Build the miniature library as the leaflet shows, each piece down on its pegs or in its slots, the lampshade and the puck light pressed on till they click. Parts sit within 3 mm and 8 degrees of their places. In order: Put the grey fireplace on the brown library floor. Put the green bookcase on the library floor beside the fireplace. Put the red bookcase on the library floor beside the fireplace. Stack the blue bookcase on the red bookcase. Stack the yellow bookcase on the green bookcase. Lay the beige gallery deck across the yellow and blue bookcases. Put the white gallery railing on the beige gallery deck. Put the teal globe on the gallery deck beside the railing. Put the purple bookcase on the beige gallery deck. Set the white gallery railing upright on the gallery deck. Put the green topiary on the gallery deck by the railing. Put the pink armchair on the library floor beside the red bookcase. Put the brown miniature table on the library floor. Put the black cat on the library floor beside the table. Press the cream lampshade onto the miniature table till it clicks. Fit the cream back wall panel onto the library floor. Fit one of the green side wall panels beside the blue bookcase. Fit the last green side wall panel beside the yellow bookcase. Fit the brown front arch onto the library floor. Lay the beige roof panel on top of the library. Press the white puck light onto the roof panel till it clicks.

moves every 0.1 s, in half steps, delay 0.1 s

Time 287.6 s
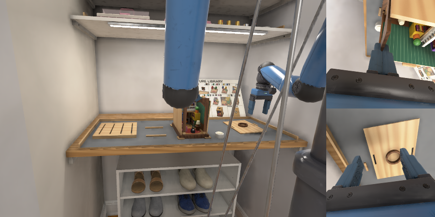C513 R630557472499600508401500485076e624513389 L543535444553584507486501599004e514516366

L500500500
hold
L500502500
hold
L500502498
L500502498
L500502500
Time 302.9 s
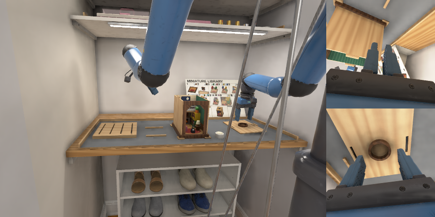C513 R619570486505599515401507488066e619510398 L493532472550584522460500592020e495504388

hold
R500498498 L500500500
hold
hold
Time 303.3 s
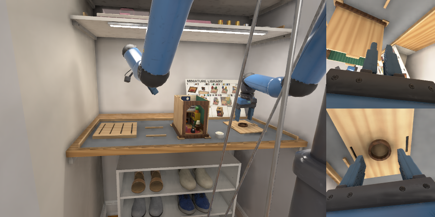C513 R619570486505599515401507488066e619510397 L493532472550584522460500592017e494504388

hold
R500502500
R500504502
R500506504500500500497
R502508504
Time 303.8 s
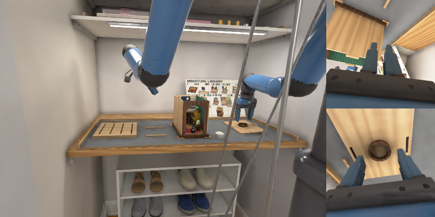C513 R619570486505599515401507488066e619510398 L493532472550584522460500592017e495504388

R502510502
R502510502
R502508502
R502510502
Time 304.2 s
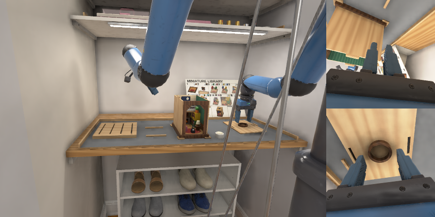C513 R619573487505599515401507488063e620510398 L493532472550584522460500592017e495504388

R500512500
R500510500500500500503
R500510502
R500510502
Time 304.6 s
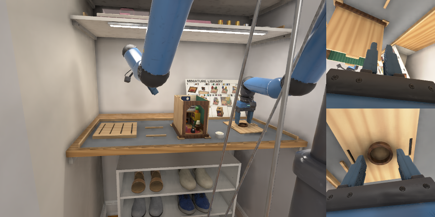C513 R619575487505599515401507488063e620509399 L493532472550584522460500592017e495504388

R500508500
R500508500500500500503
R502508500500500500496
R502504500
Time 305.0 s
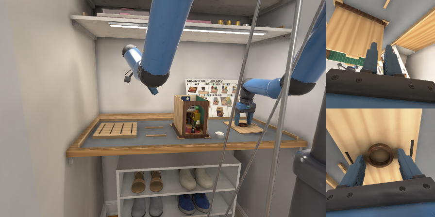C513 R619577487505599514401507488066e620509400 L493532472550584522460500592017e495504388

R500502500
hold
hold
hold
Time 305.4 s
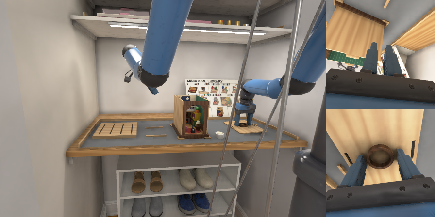C513 R619578487505599515401507488062e620509400 L493532472550584522460500592017e495504388

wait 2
R500498500500500500491
hold
R500500500500500500491
hold
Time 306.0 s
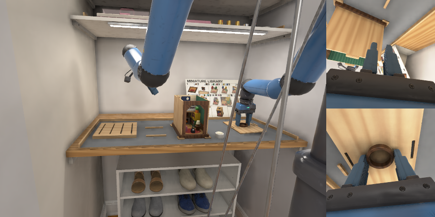C513 R619578487505599514401507488053e620509400 L493532472550584522460500592017e495504388

hold
hold
R500500500500500500491
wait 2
R500496500
R500492500
R502486500
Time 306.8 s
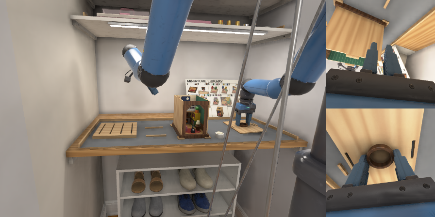C513 R619578487505599514401507488051e620509400 L493532472550584522460500592017e495504388

R502482498
R500480498
R500478500
R498478500500498502500
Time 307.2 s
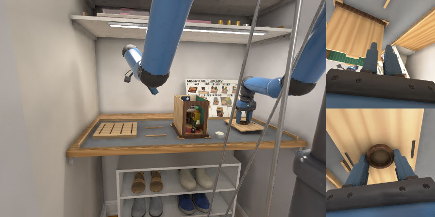C513 R620574487505599515401507488051e620509399 L493532472550584522460500592017e495504388

R496478500501498506500
R490468501499500508500
R484456502497498510500
R476448503
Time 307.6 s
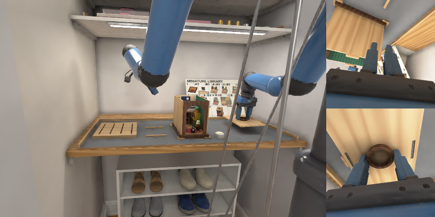C513 R618568488500599514401502487051e620509399 L493532472550584522460500592017e495504388

R468444503
R464444504
R464446506
R462446506
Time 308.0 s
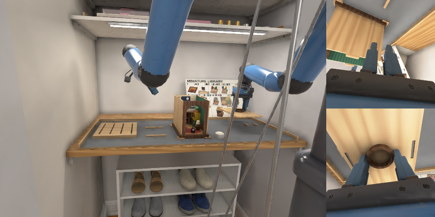C513 R611555488498599514401500486051e618508401 L493532472550584522460500592017e495504388

R462444506
R464444506
R462446506
R462446506
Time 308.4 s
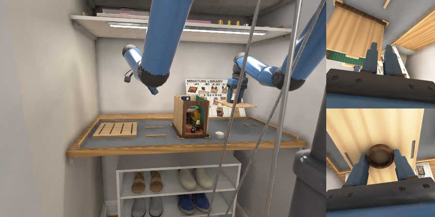C513 R603543490498599514401500486051e615506405 L493532472550584522460500592017e495504388

R462446502
R459454496
R453464489
R446474484
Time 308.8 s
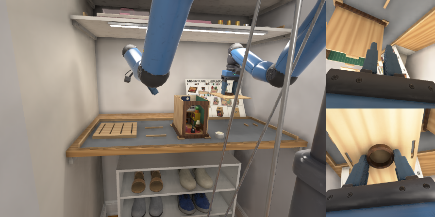C513 R594533490498599514401500486051e611503409 L493532472550584522460500592017e495504388

R440484480
R439488478
R441488478
R441490476
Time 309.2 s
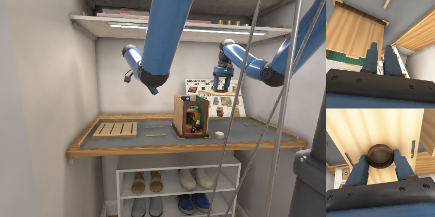C513 R580529486499599514401500486051e605503408 L493532472550584522460500592017e495504388

R443494472
R442496470
R441498472
R441500474
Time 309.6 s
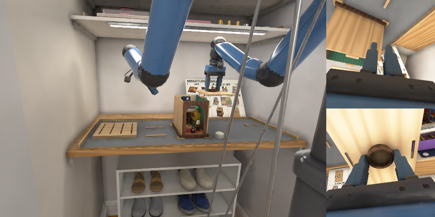C513 R567528480498599514401500486051e600503406 L493532472550584522460500592017e495504388

R441500474
R441500472
R441500472
R441500474
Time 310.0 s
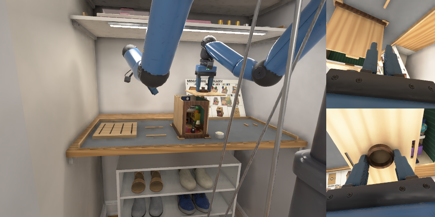C513 R554528474499599514401500486051e594502404 L493532472550584522460500592017e495504388

R443500476
R449500477
R458500480
R472500487
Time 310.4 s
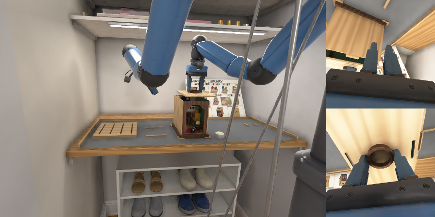C513 R542529469499599514401500486051e589501402 L493532472550584522460500592017e495504388

R483502492
hold
R498498498
hold
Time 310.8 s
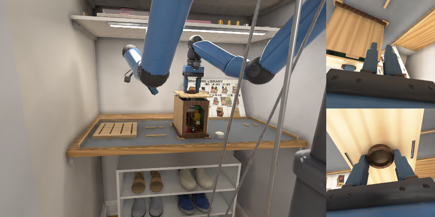C513 R538529467498599514401500486051e587500401 L493532472550584522460500592017e495504388

hold
R500500500
R500502500
R500504500
R498506500500502500500
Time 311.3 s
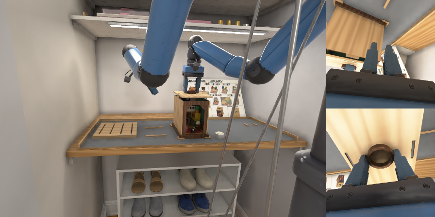C513 R538530467498599514401500486051e586500401 L493532472550584522460500592017e495504388

R498504500
R498502500
hold
hold
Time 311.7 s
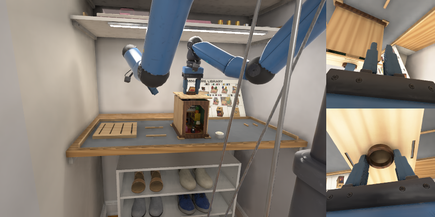C513 R538531467498599514401500487051e586500401 L493532472550584522460500592017e495504388

R500498498
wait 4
R500500500
R500502500
R500502500
R502502498
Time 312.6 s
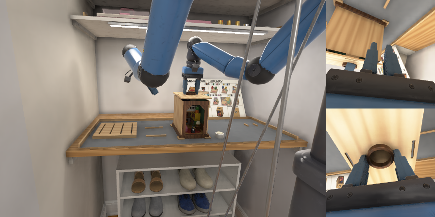C513 R538531467498599514401500487051e586500401 L493532472550584522460500592017e495504388

R502502498
R500502500
R500502500
R500502500
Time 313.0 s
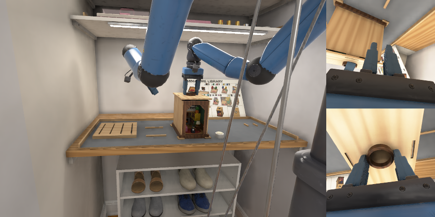C513 R538532467498599514401500487051e587501401 L493532472550584522460500592017e495504388

hold
R500502498
hold
R502502500
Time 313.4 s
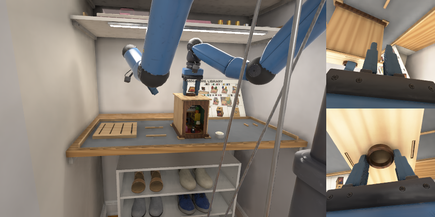C513 R538533467498599514401500487051e587501401 L493532472550584522460500592017e495504388

R502502500
R500502498
R500502498
R500502500
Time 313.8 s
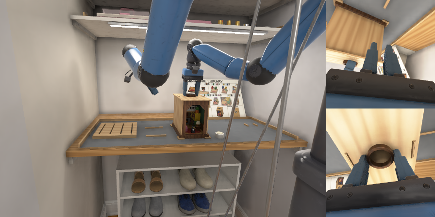C513 R538533467498599514401500487051e587501401 L493532472550584522460500592017e495504388

hold
R500502500500500500500
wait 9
R500500500
hold
hold
hold
R500498500
hold
hold
hold
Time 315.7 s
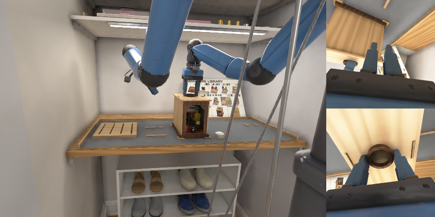C513 R538533467498599514401500487051e587501401 L493532472550584522460500592017e495504388

R500500500500500500514
R500500498500500500511
hold
hold
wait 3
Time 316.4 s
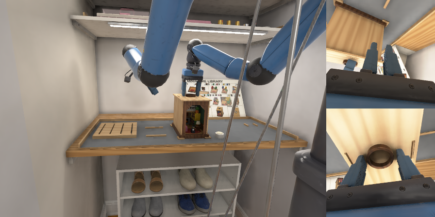C513 R538534467498599514401500487062e587501401 L493532472550584522460500592017e495504388

hold
R502496500
R502494500
R500490500
R500486500
R500486500
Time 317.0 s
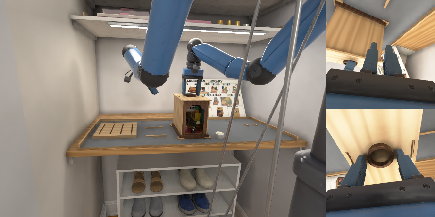C513 R538532467498599514401500487062e587501401 L493532472550584522460500592017e495504388

R502488500
R508488501502496500500
R519490504504490500500
R533494506504486502500
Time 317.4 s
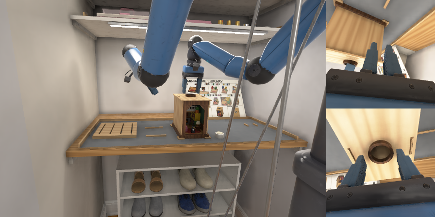C513 R538530467498599514401500485062e587500401 L493532472550584522460500592017e495504388

R549498507504482502503
R562500511504478502500
R570500512502474500500
R572500512502474500500
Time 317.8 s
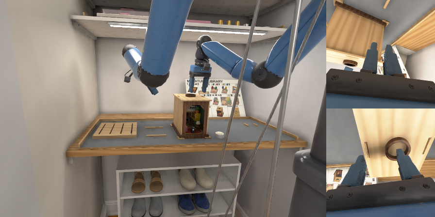C513 R548529469495598517404500472062e593504400 L493532472550584522460500592017e495504388

R569500509504474502495
R563506503504474502500
R558514498504474500500
R547526485502472500500
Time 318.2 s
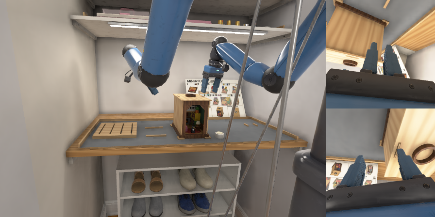C513 R564529471490598518412500453063e602508397 L493532472550584522460500592017e495504388

R535538474500468500500
R531542468500468500500
R531544466502468502500
R528544465502468502500
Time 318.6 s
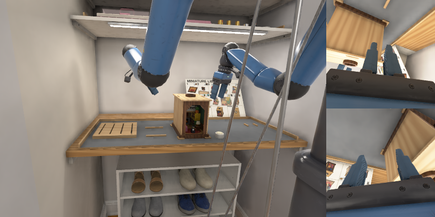C513 R573537467486598516426500433060e609512390 L493532472550584522460500592017e495504388

R524544463500470500503
R512548460500474498500
R497552458500478498497
R491554455498480496500
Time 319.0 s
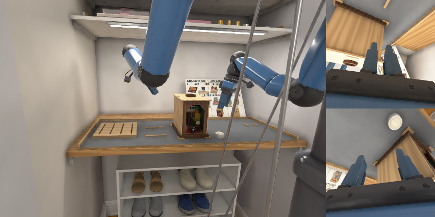C513 R578547458482598513443500418063e614516380 L493532472550584522460500592017e495504388

R489554457498482496500
R486556467498488496500
R483560478498494498500
R485556488498498498500
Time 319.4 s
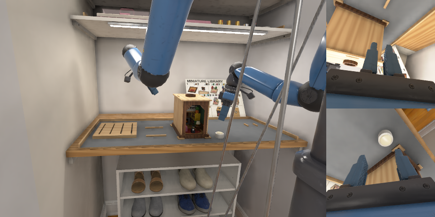C513 R575560450483598509454500411057e616517372 L493532472550584522460500592017e495504388

R490548497
R492534501
R496520500
R498508500
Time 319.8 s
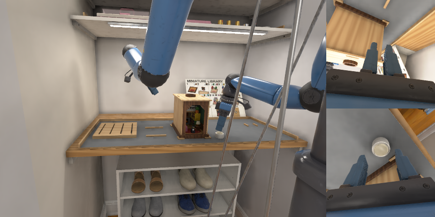C513 R573571448484598508455500411057e615518371 L493532472550584522460500592017e495504388

hold
hold
R500504500500498498503
R500508500500498498496
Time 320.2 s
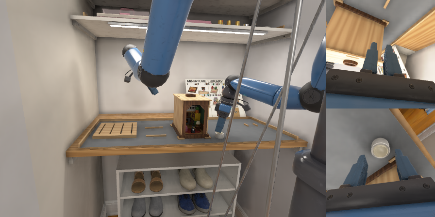C513 R572572448484598508455500411057e615518371 L493532472550584522460500592017e495504388

R500514498
R502518498500500500495
R502518498
R500516498
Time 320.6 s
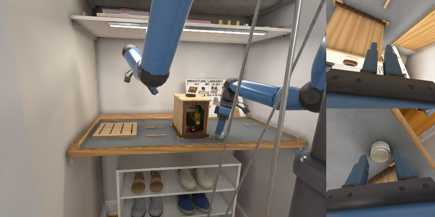C513 R572576448485599507456500410052e615518371 L493532472550584522460500592017e495504388

R500512498
R500506498
hold
R500500500500500500503
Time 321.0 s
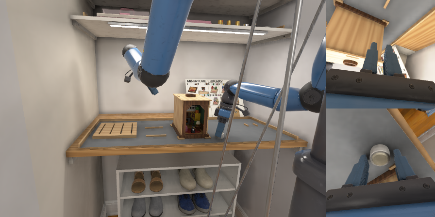C513 R572578448485599508456500410052e615518371 L493532472550584522460500592017e495504388

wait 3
R500500500500500500496
hold
hold
R500498500500500500506
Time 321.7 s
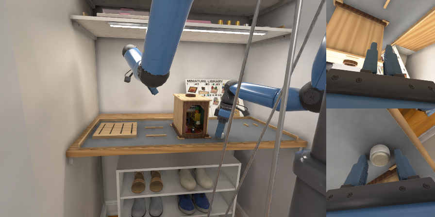C513 R572578448485599507456500410055e615518371 L493532472550584522460500592017e495504388

hold
hold
hold
R500498500
R500498498500500500491
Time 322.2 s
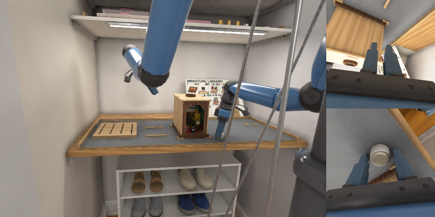C513 R572578448485599507456500410051e615518371 L493532472550584522460500592017e495504388

R500498498
hold
R500498500500500500491
hold
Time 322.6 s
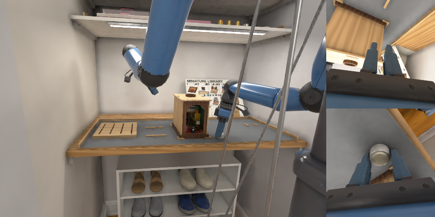C513 R572578448485599507456500410039e615518371 L493532472550584522460500592017e495504388

R500500500
hold
R500500500500500500491
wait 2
R500494500
R500488500
R500484500
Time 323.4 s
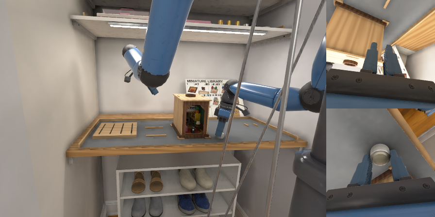C513 R572577448485599507456500410039e615518371 L493532472550584522460500592017e495504388

R500482500
R502480500
R504476500
R506466501
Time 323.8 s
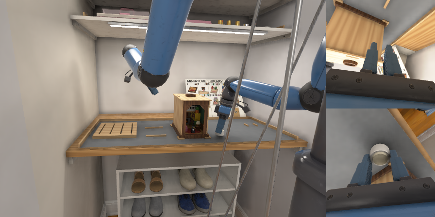C513 R572573448485599507456500410039e615518371 L493532472550584522460500592017e495504388

R508456503500502500500
R511446511502504502500
R512442517502506504500
R513442523503510506500
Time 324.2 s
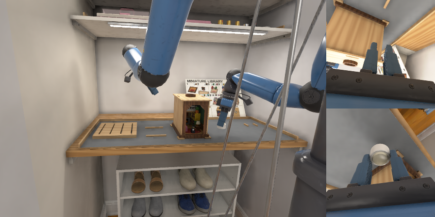C513 R574564449484598509455501411039e616518371 L493532472550584522460500592017e495504388

R513444529503512506500
R507444531502512504500
R500444534502512504500
R494448535502512504500
